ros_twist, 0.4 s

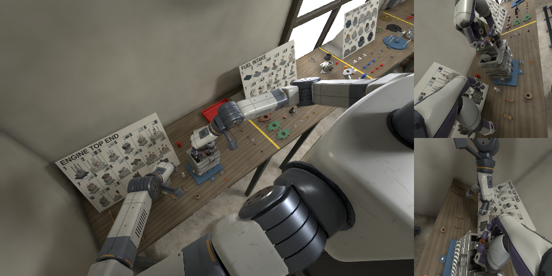R 420 137 227, 0 0 -100, 39 92 0, 6, tips 18 29 107, 19 56 108, 6 45 65, -10 42 58, -21 41 52. L 417 297 169, 0 0 -100, -67 74 0, 81, tips 15 2 124, 24 -95 125, 6 -95 125, -10 -40 66, -21 -39 59. Base. Camera 88 344 950, 44 -31 -84, -58 -82 0

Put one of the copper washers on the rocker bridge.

right_twist: {linear: {x: 0.001, y: 0.000, z: -0.007}, angular: {x: 0.00, y: 0.00, z: 0.00}}
right_gripper: {position: 0.000}
right_thumb: {thumb_x: 0.000, thumb_y: 0.000, thumb_z: 0.000}
right_index: {index_x: 0.000, index_y: 0.000, index_z: 0.000}
right_middle: {middle_x: 0.000, middle_y: 0.000, middle_z: 0.000}
right_ring: {ring_x: 0.000, ring_y: 0.000, ring_z: 0.000}
right_little: {little_x: 0.000, little_y: 0.000, little_z: 0.000}
left_twist: {linear: {x: 0.000, y: 0.000, z: 0.000}, angular: {x: 0.00, y: 0.00, z: 0.00}}
left_gripper: {position: 0.082}
left_thumb: {thumb_x: 0.000, thumb_y: 0.000, thumb_z: 0.000}
left_index: {index_x: 0.000, index_y: 0.000, index_z: 0.000}
left_middle: {middle_x: 0.000, middle_y: 0.000, middle_z: 0.000}
left_ring: {ring_x: 0.000, ring_y: 0.000, ring_z: 0.000}
left_little: {little_x: 0.000, little_y: 0.000, little_z: 0.000}
cmd_vel: {linear: {x: 0.000, y: 0.000}, angular: {z: 0.000}}
